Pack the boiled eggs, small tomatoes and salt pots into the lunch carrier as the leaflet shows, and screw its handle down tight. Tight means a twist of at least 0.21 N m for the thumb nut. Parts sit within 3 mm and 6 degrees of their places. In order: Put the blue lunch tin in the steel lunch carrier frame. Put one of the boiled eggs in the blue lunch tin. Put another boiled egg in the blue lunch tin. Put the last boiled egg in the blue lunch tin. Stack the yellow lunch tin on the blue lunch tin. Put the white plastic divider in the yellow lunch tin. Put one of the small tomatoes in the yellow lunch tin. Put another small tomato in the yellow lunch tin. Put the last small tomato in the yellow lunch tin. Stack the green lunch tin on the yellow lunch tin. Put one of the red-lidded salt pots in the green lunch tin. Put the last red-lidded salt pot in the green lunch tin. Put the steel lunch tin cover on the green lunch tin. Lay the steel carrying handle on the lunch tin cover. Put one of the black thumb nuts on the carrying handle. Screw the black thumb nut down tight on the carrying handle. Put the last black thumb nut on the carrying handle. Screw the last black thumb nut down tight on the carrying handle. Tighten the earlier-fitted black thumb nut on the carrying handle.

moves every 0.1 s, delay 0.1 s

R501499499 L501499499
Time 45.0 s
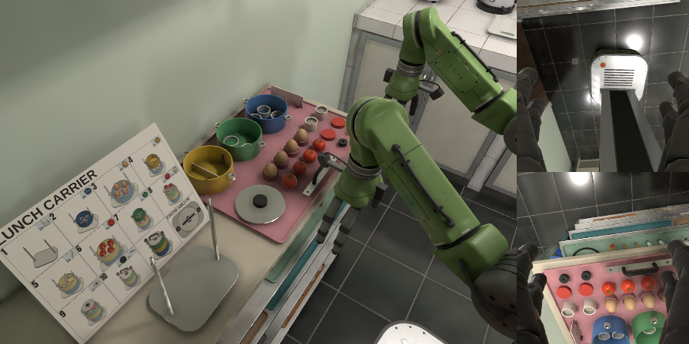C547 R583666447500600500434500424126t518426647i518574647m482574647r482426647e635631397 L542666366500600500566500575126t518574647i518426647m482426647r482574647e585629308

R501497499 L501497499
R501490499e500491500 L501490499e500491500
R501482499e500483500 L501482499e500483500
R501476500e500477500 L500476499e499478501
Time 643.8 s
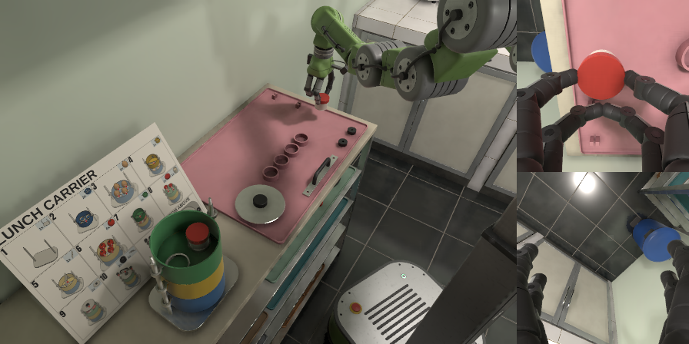C547 R664670537499600500401499488126t518426647i518574647m482574647r482426647e665625462 L543694518500600501443501418042t518527646i518469647m482495640r482506640e566623444

L470464469500509500500
L468462466499510500500
L468461467499510500500
L469462467499509500500
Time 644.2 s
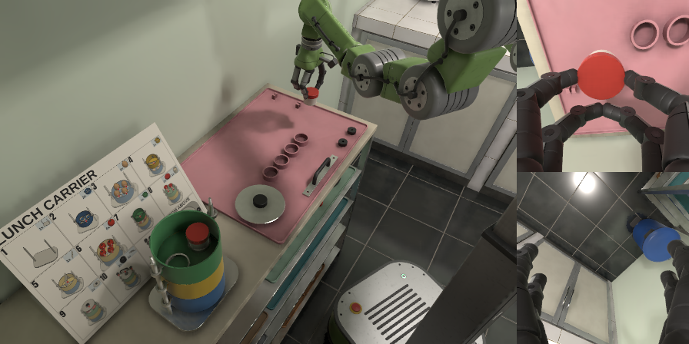C547 R664670537499600500401499488126t518426647i518574647m482574647r482426647e665625462 L532680506500600502433501426042t518527646i518469647m482495640r482506640e563623435

L468462467499509500500
L467462467499510500500
L467463467499510500500e487477488
L468466465498510500500
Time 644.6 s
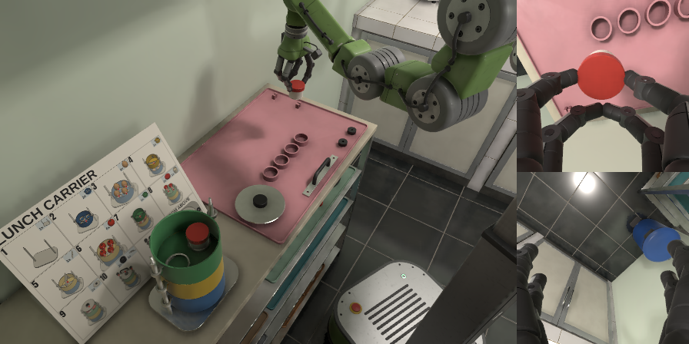C547 R664670537499600500401499488126t518426647i518574647m482574647r482426647e665625462 L519665493500600502423501436042t518527646i518469647m482495640r482506640e559618427

L467468462498510500500
L467471459499510500500
L467473457499510500500
L468478455499512500500
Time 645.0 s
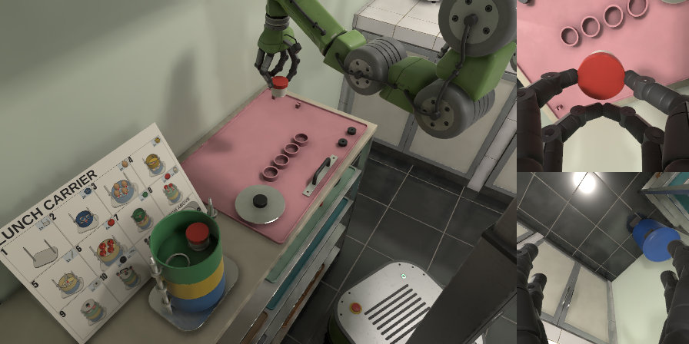C547 R664670537499600500401499488126t518426647i518574647m482574647r482426647e665625462 L505652477500600502415501447042t518527646i518469647m482495640r482506640e555610421

L468481454499514500500
L468485450499515500500e490492483
L469488448499515500500e489496483
L470491449499515500500e488498484
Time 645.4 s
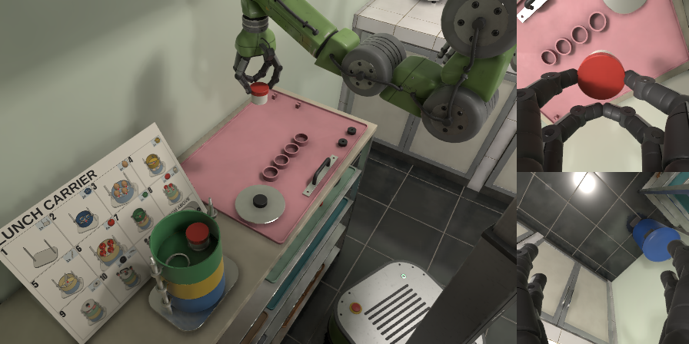C547 R664670537499600500401499488126t518426647i518574647m482574647r482426647e665625462 L492645458501600502406501465042t518527646i518469647m482495640r482506640e551605413

L470494450499515500500
L471497450499515500500e488498485
L472498449499514501500
L474499448499514501500
